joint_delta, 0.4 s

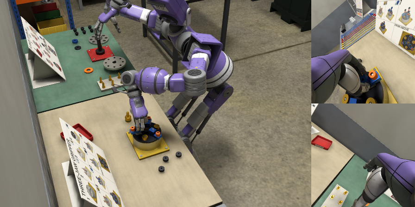R joints 132 47 -51 125 -94 116 -110, 422 -156 331, 0 0 -100, 100 0 0, 96, tips 15 -12 123, 21 106 124, 4 106 125, -13 107 122. L joints 141 59 -111 110 71 -109 133, 486 355 122, 0 0 -100, -5 -100 0, 17, tips 15 -31 124, 23 -64 125, 7 -64 125, -10 -40 61. Torso joints 358. Base. Camera 888 1447 1211, -32 -70 -64, -90 43 -2

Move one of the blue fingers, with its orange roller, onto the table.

R499501500500500499499500 L538475518490526478462485t502477492i499511497m499513495r500499497 B500500500
